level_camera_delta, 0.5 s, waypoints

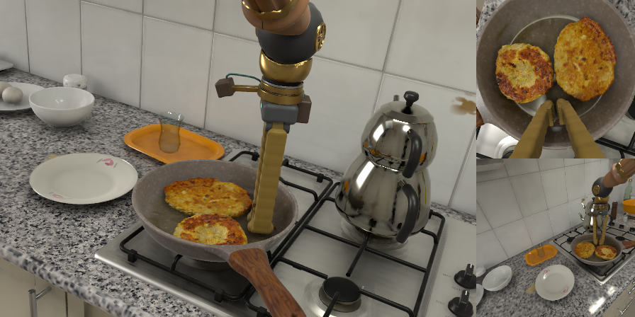R 93 482 746, 0 100 0, -1 0 100, 4. Camera 1444, 5 45 89, 99 -11 0

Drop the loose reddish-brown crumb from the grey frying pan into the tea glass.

R507495499500496500507
